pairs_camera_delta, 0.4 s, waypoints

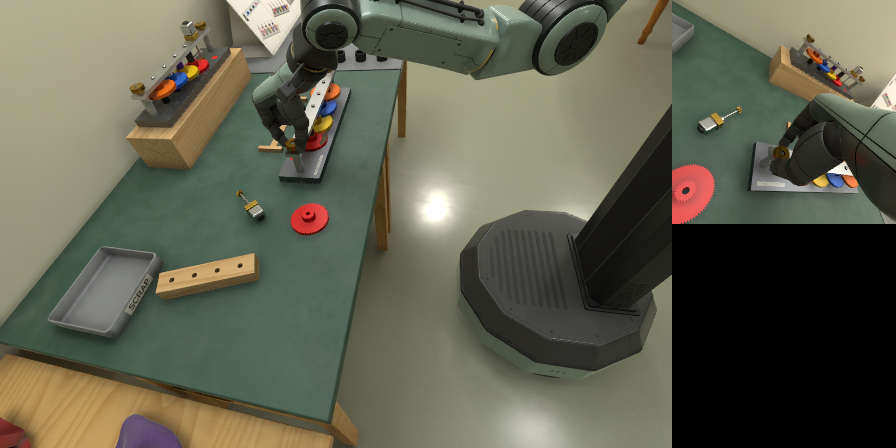R -84 -157 642, 15 61 78, -81 -38 45, 9, tips 20 36 149, 21 77 150, 8 53 77, -13 50 69. Base. Camera 1310, -15 -61 -78

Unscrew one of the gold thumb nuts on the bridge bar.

position x=-1 y=+0 z=+0 rotation rx=-5.2 ry=-20.1 rz=-25.4 grip=-9 thumb thumb_x=+0 thumb_y=+16 thumb_z=-4 index index_x=+2 index_y=-15 index_z=-4 middle middle_x=+0 middle_y=+0 middle_z=-1 ring ring_x=+0 ring_y=+0 ring_z=+0 | base forward=+0 left=+0 turn_left=+0.0
